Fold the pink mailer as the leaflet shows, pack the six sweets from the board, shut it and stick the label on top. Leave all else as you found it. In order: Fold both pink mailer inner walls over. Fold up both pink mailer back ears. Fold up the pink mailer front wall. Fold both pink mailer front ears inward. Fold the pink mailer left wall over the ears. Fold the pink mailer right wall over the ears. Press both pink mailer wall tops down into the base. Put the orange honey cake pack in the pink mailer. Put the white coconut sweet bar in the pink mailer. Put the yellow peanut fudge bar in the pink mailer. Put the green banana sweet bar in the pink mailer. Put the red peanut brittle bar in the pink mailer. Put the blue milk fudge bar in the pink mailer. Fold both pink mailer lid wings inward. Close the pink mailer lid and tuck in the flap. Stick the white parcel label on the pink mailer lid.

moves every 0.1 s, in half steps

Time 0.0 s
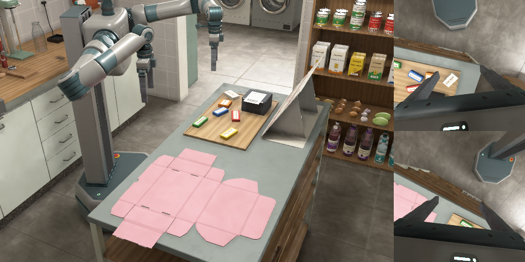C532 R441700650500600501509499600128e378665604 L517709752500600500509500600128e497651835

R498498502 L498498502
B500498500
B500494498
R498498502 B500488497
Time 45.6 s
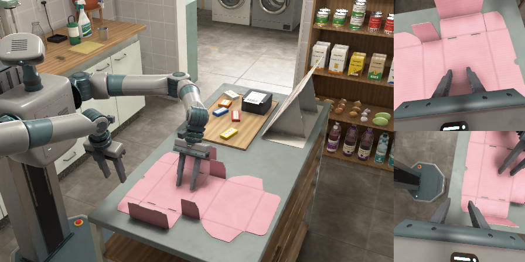C532 R423723535510597521591499458055e356640463 L483746549481590460409500542045e475692658

R497492530489502493500 L491512502
R495488558480502487500 L483512504
R495486587471502481500 L471512510
R491488613463502475500e569380647 L457512519
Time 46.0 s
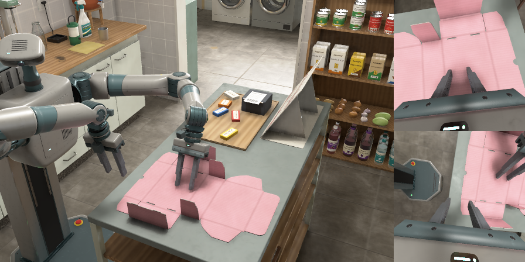C532 R423722543517598511590489458055e360632471 L481746549481590460409500542045e475692658

R492496627459504472500e581368693 L445514525
R491514621461504475500e584384710 L438514529
R493536605466502478500 L431514532
R494554572477502485500 L434514530e499500533
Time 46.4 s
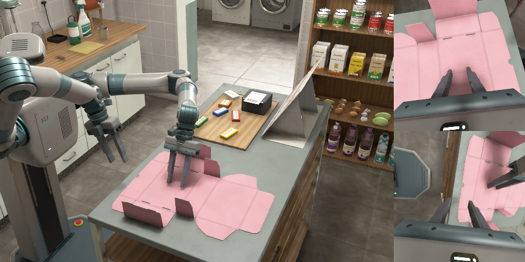C532 R422724562530595489586468461055e373613501 L473746553481590460409500542046e474692663

R496564544486500491500 L436512529
R496558520493500494500 L445512525502502500500
R497546505 L452512522
R498528500 L466512515
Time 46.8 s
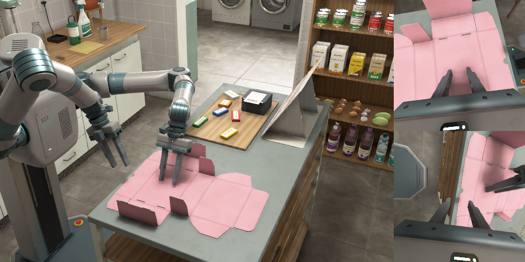C532 R422733566533593484585463462055e382613516 L466746557481590460409500542045e474691668

hold
hold
hold
hold
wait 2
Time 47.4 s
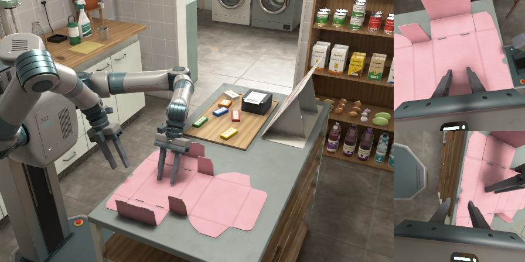C532 R422734566533593485585463462055e383614516 L464746558481590460410500543046e474691669

hold
R496498499
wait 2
L491500502
L496490499
L527484481502496500500
L563478459500494500500
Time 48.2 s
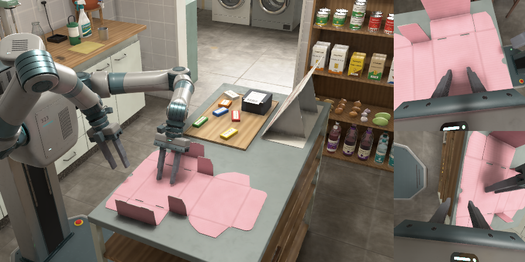C532 R421734566533593485585463462055e383614516 L465745557481590460409500543046e474690669

L583484451
L582494455
L562508469
R498498500 L542518479
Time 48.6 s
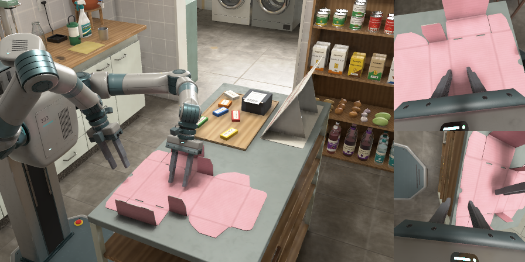C532 R422734566533593485585463462055e383614516 L477744550481590460409499541046e475690661

L521526488
R496498499 L507528495
R495500497 L493522503
R491500494 L481522510
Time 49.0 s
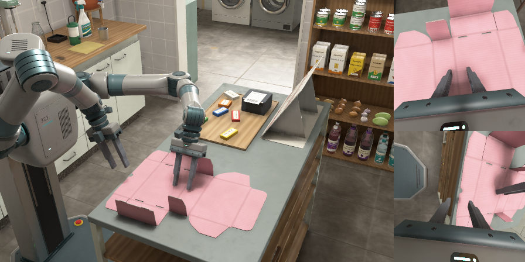C532 R421734566534593485585463462055e383613516 L480746549482589459409500541046e475692659

R490502491502498500500 L465522517
R490500491 L450522523e499502524
R491498494 L440520528
R493498496 L436520529
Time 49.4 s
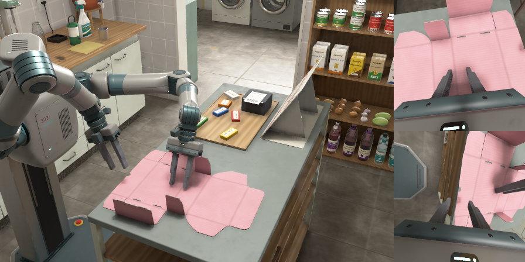C532 R420734565533593486585464463055e382614514 L476746551482589459408500540045e475691663

L443520526
L450520520
L464520514
L476520507502500500500
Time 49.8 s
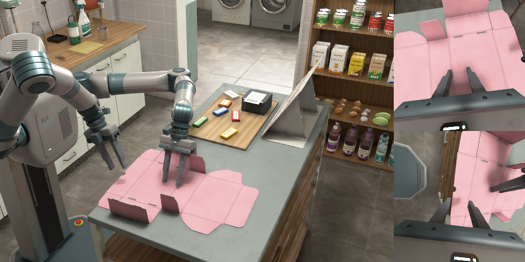C532 R420734564533593486585464463055e382614514 L469746555482589459408500540045e474691667

hold
hold
hold
R502522492498498500500e518512504
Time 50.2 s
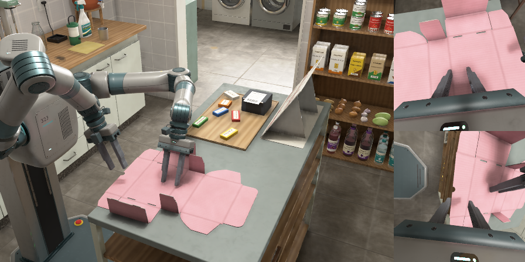C532 R420734564533593486585464463055e382614514 L469746555483589459408500540045e474691667

R505546487498496500500e534526502
R505566487e552540506
R504568491e555546502 L489520502
R510560492e551546501
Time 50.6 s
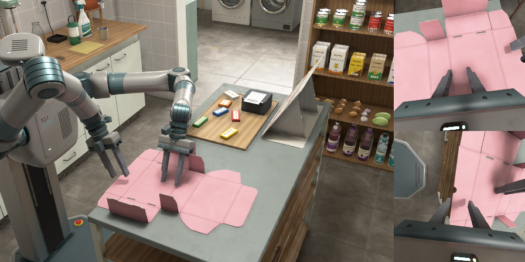C532 R421744563534593485586463464055e388618515 L468746555482589459408500540046e474691667

R516548491e540540497
R519530490e524528493
R518514492e512516491
R514502493e504508491
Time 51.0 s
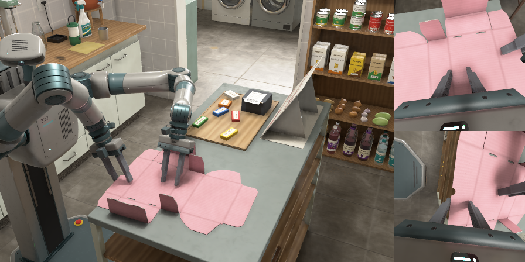C532 R424749562533593485586464465056e393623515 L468746555482589459408500540046e474691667

R512496494e500502492
R510488494e492496492
R510480494e485490493
R510470494e479482491
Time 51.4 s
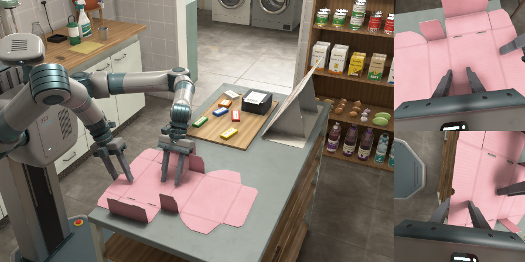C532 R424747561533593486586464465057e392623514 L468746555483589459408500540045e474691667

R512464492e474478490
R516456491e470476487
R521450488e465474484
R530446484501498496500e461476475
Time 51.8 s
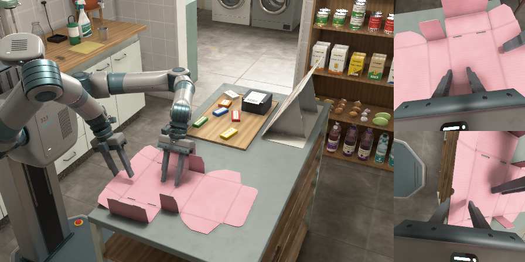C532 R425741561532594486587465464057e387619512 L468746555483589459408500539045e474691667

R537444480503498497500
R543444471509498498500
R549448464514496503500
R553458457517496506500
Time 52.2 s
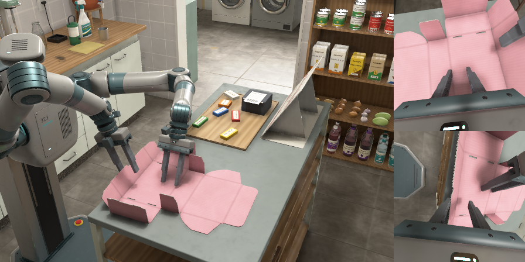C532 R431734558532594490587466464056e381617504 L468746555483589458408500539045e474691667

R558472454519496508500
R560488450520496511500
R564502451521496509500e498566420
R564518451518496504500
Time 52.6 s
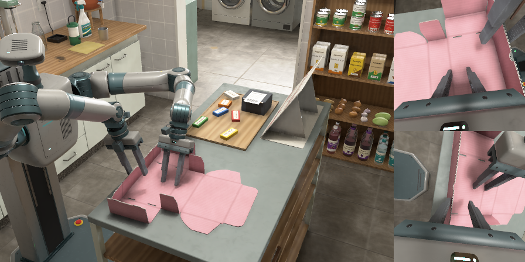C532 R441731550526597503590477463056e378626490 L468746555483589459408500539045e474691667

R561530456513496497500
R554540463
R545548473502498492500
R533548481
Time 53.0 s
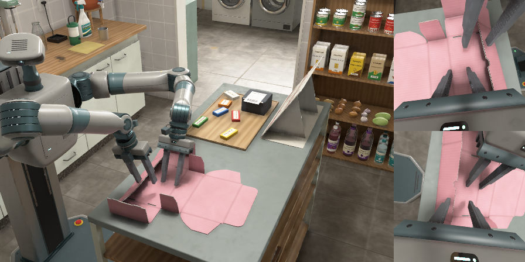C532 R449736545527596508590478463057e380634483 L468746555483589459408501539045e474691667

R526550485
R522552484
R518550486497500495500
hold
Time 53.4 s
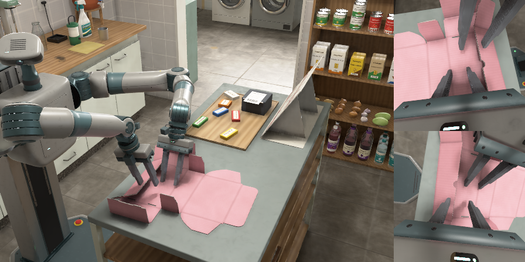C532 R450738545526596508590478463056e382637483 L468746555483589459408501540045e474691667

R513540489
R510526490e508500508
R502502492e496488507
R488476499497500495500e485476505
